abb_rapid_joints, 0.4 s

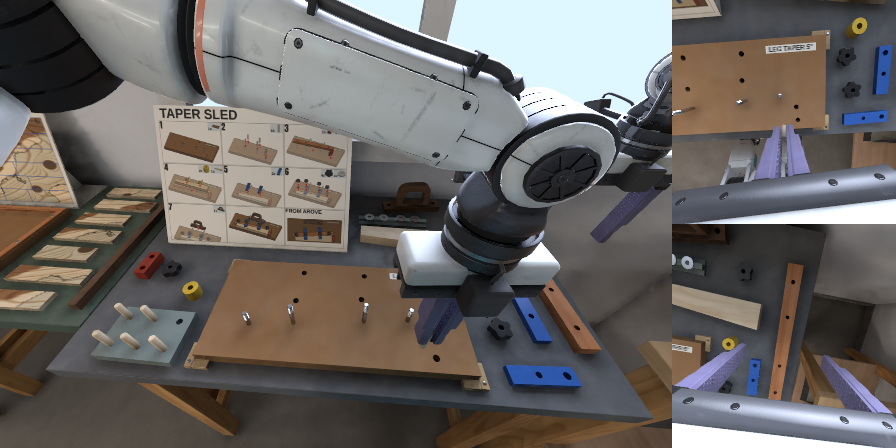R joints 120 57 -120 82 -73 88 -159, 502 -403 112, 0 0 -100, 0 -100 0, 128. L joints 121 -9 -102 92 122 -74 96, 310 -116 106, -1 1 -100, 5 -100 -1, 8. Torso joints 325. Base. Camera 153 3 440, 74 3 -67, 3 -100 0
T_ROB_R: MoveAbsJ [120.5,56.7,-120.4,82.0,-73.4,88.2,-159.3], vmax, fine, tool0;
T_ROB_R: g_MoveTo 128.0;
T_ROB_L: MoveAbsJ [120.8,-9.3,-102.4,92.2,121.5,-74.1,96.1], vmax, fine, tool0;
T_ROB_L: g_MoveTo 8.5;
Set_torso [324.7];
Set_base [0.0,0.0,0.0];

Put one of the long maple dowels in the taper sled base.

T_ROB_R: MoveAbsJ [120.5,56.7,-120.4,82.0,-73.4,88.2,-159.4], vmax, fine, tool0;
T_ROB_L: MoveAbsJ [117.1,-15.2,-104.4,87.6,118.7,-71.6,97.4], vmax, fine, tool0;
T_ROB_L: g_MoveTo 0.4;
